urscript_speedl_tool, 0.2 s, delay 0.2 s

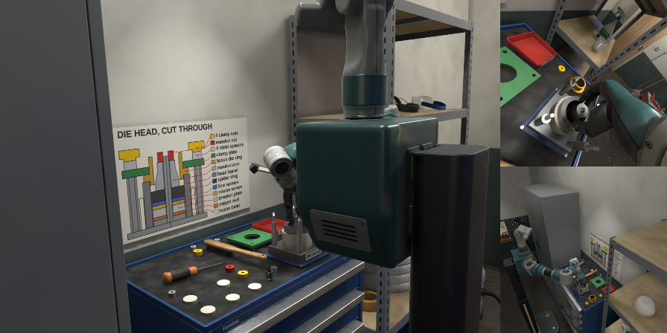R 131 367 1220, 3 100 -1, 62 -2 78, 38, tips 15 21 125, 23 73 126, 6 73 125, -10 40 64, -22 39 57. Base. Camera 496, -1 16 99, 100 4 0

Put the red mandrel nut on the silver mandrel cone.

speedl(in_tool([-0.003, 0.007, -0.112, 0.00, 0.00, 0.00]), a=5)
rq_move(154)
set_thumb([0.000, 0.000, 0.000])
set_index([0.000, 0.000, 0.000])
set_middle([0.000, 0.000, 0.000])
set_ring([0.000, 0.000, 0.000])
set_little([0.004, -0.001, 0.006])
set_base([0.000, 0.000, 0.00])
